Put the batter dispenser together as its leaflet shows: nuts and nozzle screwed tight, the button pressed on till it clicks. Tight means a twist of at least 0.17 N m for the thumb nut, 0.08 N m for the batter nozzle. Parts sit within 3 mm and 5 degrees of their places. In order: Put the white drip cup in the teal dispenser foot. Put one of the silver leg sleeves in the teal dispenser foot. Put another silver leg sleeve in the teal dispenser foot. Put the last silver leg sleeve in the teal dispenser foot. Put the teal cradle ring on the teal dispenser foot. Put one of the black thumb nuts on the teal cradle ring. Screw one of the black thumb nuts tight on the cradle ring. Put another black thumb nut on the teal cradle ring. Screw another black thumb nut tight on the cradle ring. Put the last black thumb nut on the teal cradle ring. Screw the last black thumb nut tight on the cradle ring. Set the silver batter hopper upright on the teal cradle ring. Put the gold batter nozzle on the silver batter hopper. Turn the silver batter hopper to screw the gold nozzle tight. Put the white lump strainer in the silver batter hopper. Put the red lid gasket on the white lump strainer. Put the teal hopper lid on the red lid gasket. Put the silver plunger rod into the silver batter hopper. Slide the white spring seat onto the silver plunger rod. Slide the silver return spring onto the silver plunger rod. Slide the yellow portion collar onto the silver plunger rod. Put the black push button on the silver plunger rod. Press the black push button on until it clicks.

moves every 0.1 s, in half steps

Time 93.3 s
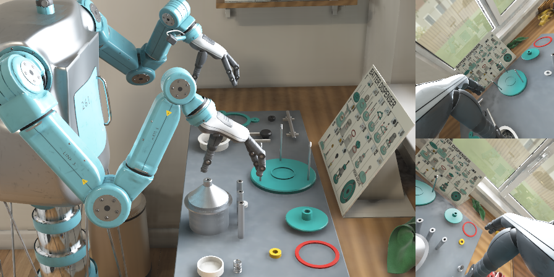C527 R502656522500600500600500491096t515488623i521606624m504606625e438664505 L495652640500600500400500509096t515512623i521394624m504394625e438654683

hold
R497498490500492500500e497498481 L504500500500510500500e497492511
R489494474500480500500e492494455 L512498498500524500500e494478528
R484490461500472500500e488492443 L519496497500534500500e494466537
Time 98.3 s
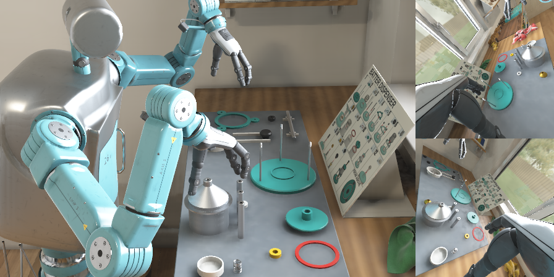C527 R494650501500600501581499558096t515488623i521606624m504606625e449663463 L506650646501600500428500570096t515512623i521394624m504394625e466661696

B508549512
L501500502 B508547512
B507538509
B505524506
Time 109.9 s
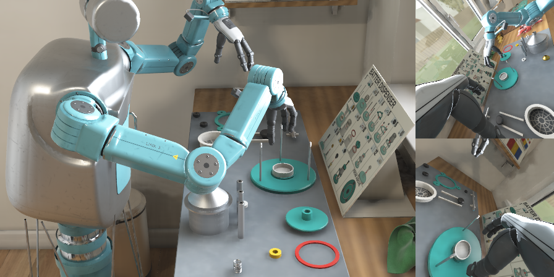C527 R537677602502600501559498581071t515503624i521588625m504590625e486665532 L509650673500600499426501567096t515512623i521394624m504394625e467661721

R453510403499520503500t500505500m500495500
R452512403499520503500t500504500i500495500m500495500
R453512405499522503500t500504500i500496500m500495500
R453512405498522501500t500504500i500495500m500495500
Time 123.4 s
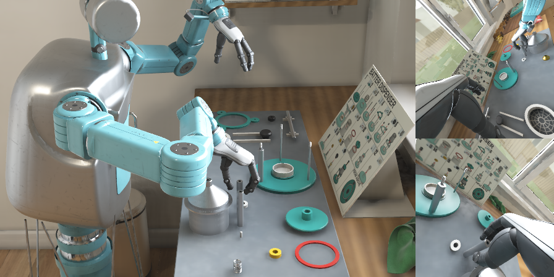C527 R508694565500600500596500471026t515526625i521569625m504567625e477643500 L509650673501600499426501567096t515512623i521394624m504394625e467661721

Rt500505500i500496500m500495500
Rt500504500i500496500m500496500
Rt500505500i500496500m500496500
Rt500505500i500496500m500495500
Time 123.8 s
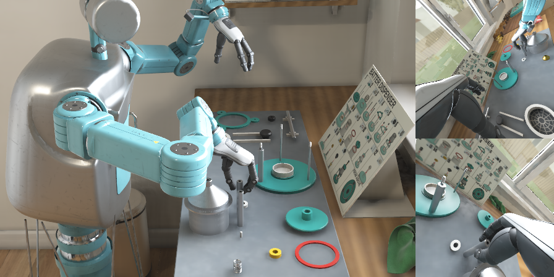C527 R508694565500600500596500471015t515532625i521564625m505562625e477643500 L509650673501600499426501567096t515512623i521394624m504394625e467661721

Rt500505500i500496500
Rt500505500i500496500m500496500
Rt500500499i500495500m499500500
Rt500504498i500498499m500499499
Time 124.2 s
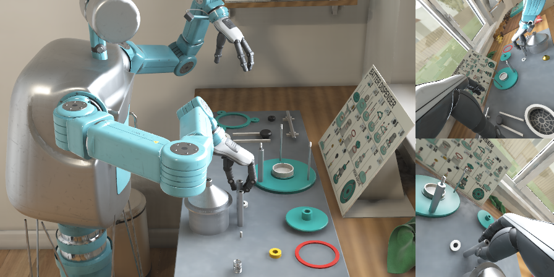C527 R508694565500600500596500471009t515535625i521560626m504558626e477643500 L509650673501600499426501567096t515512623i521394624m504394625e467661721

Rt500506498
hold
Rt500505499
R500498500i500497499m500498499
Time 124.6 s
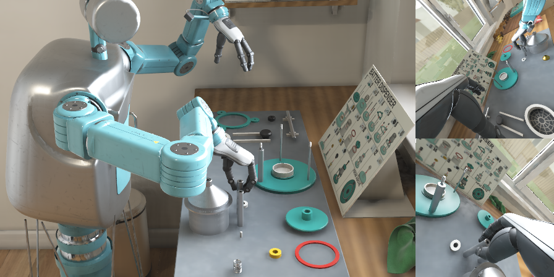C527 R508694565500600500596500471009t515537624i521561625m504559625e477643500 L509650673501600499426501567096t515512623i521394624m504394625e467661721

R502492499t500503499
R502484499
R502474499
R500464500
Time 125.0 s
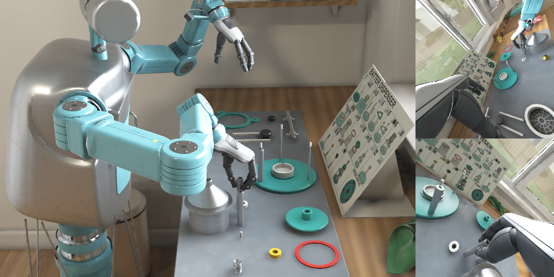C527 R509691565500600500596500471009t515536624i521561625m504559625e477642500 L509650673501600499426501567096t515512623i521394624m504394625e467661721

R498462501
R498466501
R501478502
hold
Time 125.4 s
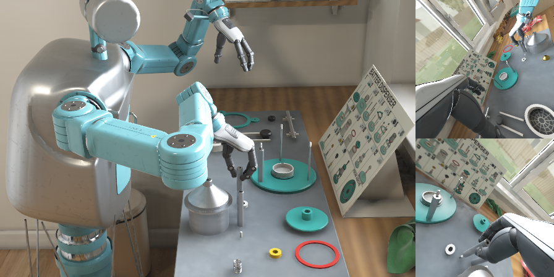C527 R508685565500600500596500471009t515536624i521561625m504559625e477639500 L509650673501600499426501567096t515512623i521394624m504394625e467661721

hold
hold
R511478508
R523454517t501505499m500498500e511464521
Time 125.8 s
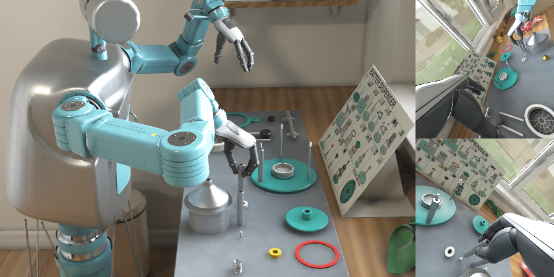C527 R510681567500600500596500471009t515536624i521561625m504559625e478638501 L509650673501600500426501567096t515512623i521394624m504394625e467661721

R535434524e512436527
R543422530499500498500e513434534
R549418533e516446544
R552418538501500497500e516454548
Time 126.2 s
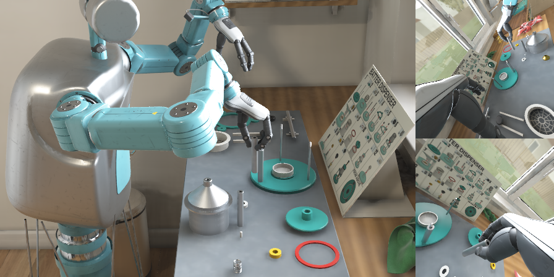C527 R519665573500600500596499470008t516536624i521561625m504559625e481625508 L509650673501600500426501567096t515512623i521394624m504394625e467661721

R560430545
R569448550
R577472557499500498500
R583490560
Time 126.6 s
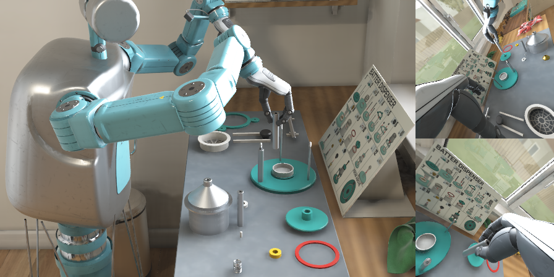C527 R534656584501600499596499470008t516536624i521561625m504559625e486620521 L509650673501600500426501567096t515512623i521394624m504394625e467661721

R583500560500500496500
R584504557
R584504557500500496500
R578506554
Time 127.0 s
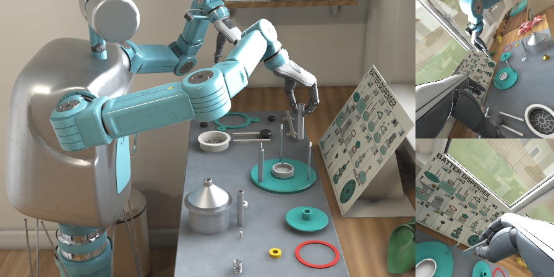C527 R552656596502600499595498470008t516536624i521561625m504559625e489621540 L509650673501600500426501567096t515512623i521394624m504394625e467661721

R556516538
R531526520
R513520507
hold
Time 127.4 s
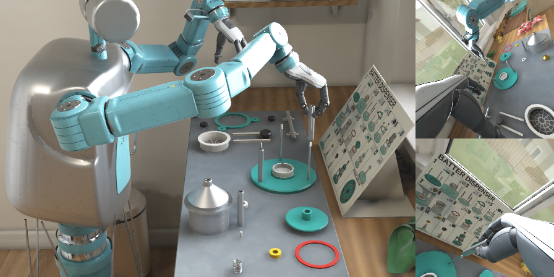C527 R558659601503600499595497470008t516536624i521561625m504559625e490623550 L509650673501600500426501567096t515512623i521394624m504394625e467661721

hold
hold
hold
hold
R500510500498500501500
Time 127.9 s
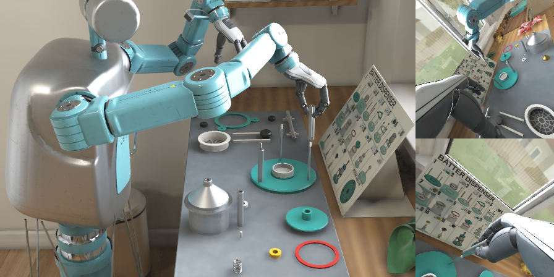C527 R558660601503600499595497470008t516536624i521561625m504559625e490623549 L509650673501600499426501567096t515512623i521394624m504394625e467661721

R500520500499500503500
R500530500499500503500
R502538499
R502554499
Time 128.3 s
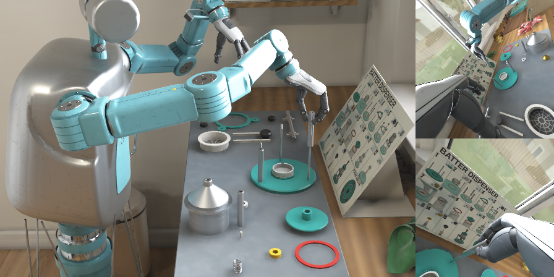C527 R558665600502600498595498470008t516536624i521561625m504558625e491627549 L509650673501600499426501567096t515512623i521394624m504394625e467661721

R502566499
R500572500
R500570500
R497568499e503530496
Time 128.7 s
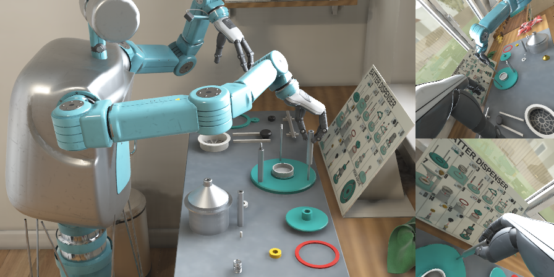C527 R558680600502600498595498470008t516536624i521561625m504558625e492635548 L509650673501600499426501567096t515512623i521394624m504394625e467661721

R499564498e503526496
R499550498
R500536500t500503499m500498499
R500516500
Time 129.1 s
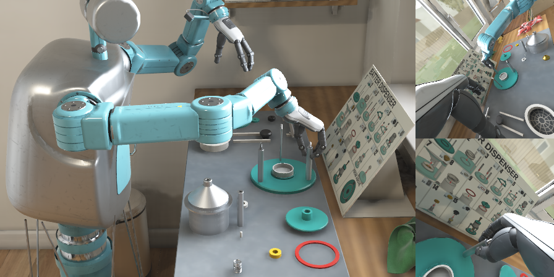C527 R558691600502600498595498470008t516536624i521561625m504558625e492640548 L509650673501600499426501567096t515512623i521394624m504394625e467661721

hold
R500502500
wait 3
Rt500502500i500499500m500499500
Rt500499500i500499500m500499500
Ri500501500m500501500
Rt500498500i500502500m500502500
Rt500498500i500503500m500503500
Rt500497500i500503500m500504500
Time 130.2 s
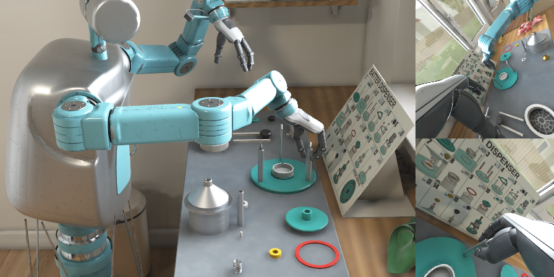C527 R558692600502600499595498470012t516534625i521563625m504560625e492640548 L509650673500600499426501567096t515512623i521394624m504394625e467661721

Rt500491500i500509500m500509500
Rt500491500m500509500
Ri500505500
Rt499496500i500501500
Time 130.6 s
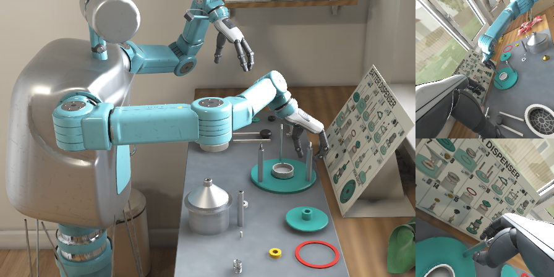C527 R558692600502600499595498470030t516525625i521571625m504569625e492640548 L509650673501600499426501567096t515512623i521394624m504394625e467661721

Ri500499500
hold
R500490500
R499474498
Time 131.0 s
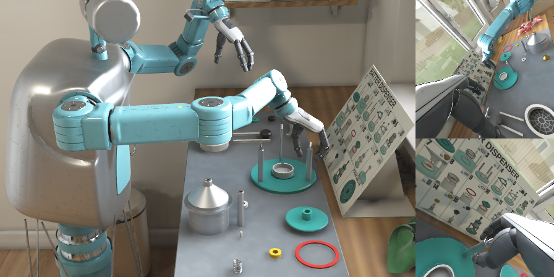C527 R558690600502600499595498470031t515524625i521570625m504570625e492640548 L509650673501600499426501567096t515512623i521394624m504394625e467661721

R501452497
R502432499
R500424500501492502500
R496430497500480500500
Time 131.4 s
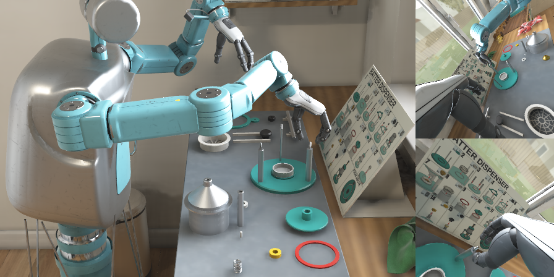C527 R558676600501600499597498474031t515524625i521570625m504570625e492634547 L509650673501600499426501567096t515512623i521394624m504394625e467661721

R485450485500470500500e497472452
R471476470500466500500e495484426
R459492461501464502500
R455500458501464502500
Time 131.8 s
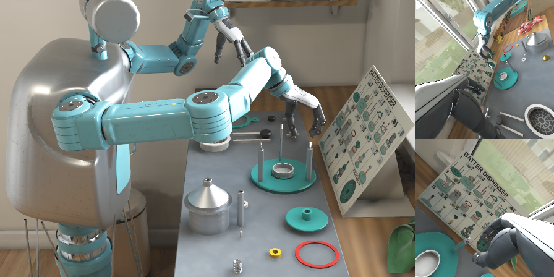C527 R552671594502600499600498499031t515524625i521570625m504570625e490630533 L509650673501600499426501567096t515512623i521394624m504394625e467661721

R454502459499464503500
R454502459499464503500
R455500458501464502500
R456500455501464502500
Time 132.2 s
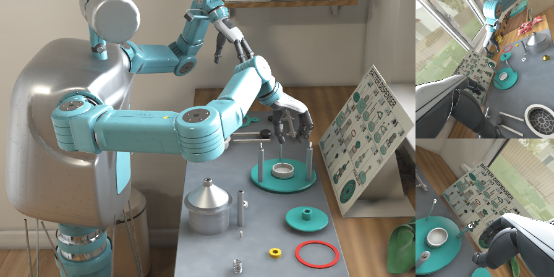C527 R542671585502600500597498526031t515524625i521570625m504570625e486632515 L509650673501600499426501567096t515512623i521394624m504394625e467661721

R454500456499464503500
R455498458499464503500e463502434
R455498458501464502500
R453500457501464502500
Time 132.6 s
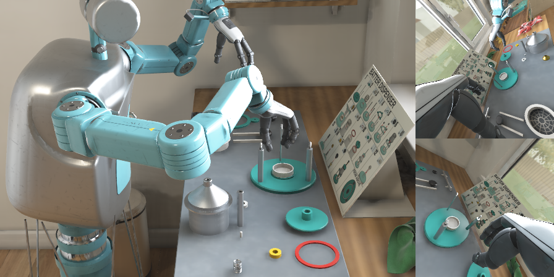C527 R532671576502600500586499550031t515524625i521570625m504570625e478634501 L509650673501600499426501567096t515512623i521394624m504394625e467661721

R453504457501464502500
R455506458501464502500
R456512460499464503500
R456516460499464503500
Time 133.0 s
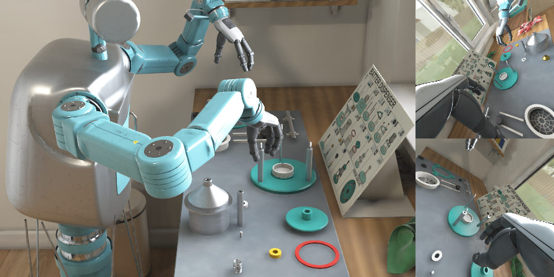C527 R522673567501600500570499571031t515524625i521570625m504570625e469637490 L509650673501600499426501567096t515512623i521394624m504394625e467661721

R459520461499464503500
R459522461500464500500
R460526462500462500500
R461530460498462501500
